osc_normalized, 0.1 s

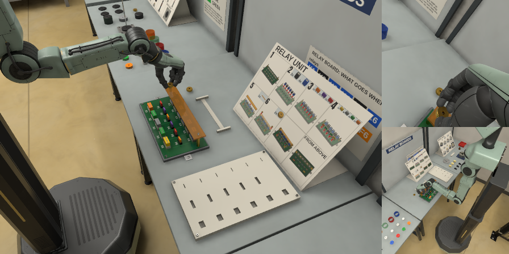R 547 19 90, 0 1 -100, 98 21 0, 16, tips 19 38 148, 32 73 150, 8 74 149, -13 50 69. Base. Camera 227 -876 784, 30 64 -71, 91 -42 -1

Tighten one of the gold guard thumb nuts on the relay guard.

[0.000, 0.000, -0.005, 0.003, 0.003, -0.159, 0.98, 0.000, 0.000, 0.000, 0.000, 0.000, 0.000, 0.000, 0.000, 0.000, 0.000, 0.012, -0.003, 0.000, 0.000, 0.000]
